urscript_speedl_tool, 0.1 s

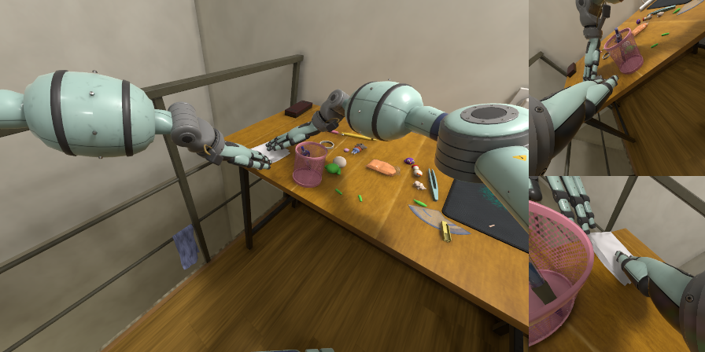R 104 395 584, -2 100 -6, -90 1 44, 29, tips 55 104 74, 26 140 101, 4 155 99, -16 144 99. L -62 359 420, 0 100 1, -70 0 -72, 29, tips 55 -104 74, 27 -143 97, 4 -153 102, -18 -145 98. Camera 1124, 0 63 78, 100 0 0

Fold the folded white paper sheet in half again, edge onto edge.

speedl(in_tool([0.000, 0.000, 0.000, 0.00, 0.00, 0.00]), a=5) # right
rq_move(183) # right
set_thumb([0.000, 0.000, 0.000]) # right
set_index([0.000, 0.000, 0.000]) # right
set_middle([0.000, 0.000, 0.000]) # right
set_ring([0.000, 0.000, 0.000]) # right
speedl(in_tool([0.006, 0.007, 0.048, 0.00, 0.00, 0.00]), a=5) # left
rq_move(178) # left
set_thumb([0.000, 0.000, 0.000]) # left
set_index([0.000, 0.000, 0.000]) # left
set_middle([0.000, 0.000, 0.000]) # left
set_ring([0.000, 0.000, 0.000]) # left
